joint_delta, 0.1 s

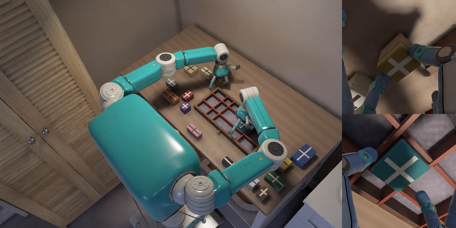R joints 74 26 -68 76 77 -89 -27, 504 -76 67, -1 0 -100, 0 100 0, 67, tips 0 -40 123, 95 0 110, 0 40 123, -96 0 109. L joints 77 24 -68 35 -99 82 -65, 621 210 46, 0 0 -100, -1 -100 0, 35, tips 0 24 123, 75 0 122, 0 -24 123, -76 0 122. Torso joints 454. Base. Camera -121 -517 1261, 27 50 -82, 77 -62 -13

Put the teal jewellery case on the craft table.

R499501500501499501500501t500500500i501500499m500501500r500500500 L497495498493499494498485t500487495i500500500m500517492r500500500
